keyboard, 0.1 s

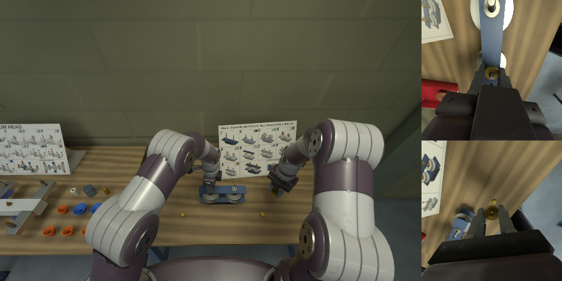R 272 661 379, 0 100 0, 66 0 -75, 30. L 0 709 428, 1 100 0, -17 0 -98, 31. Base. Camera 835, 0 70 72, 100 0 0

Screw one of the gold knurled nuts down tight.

R> x30 L> x31
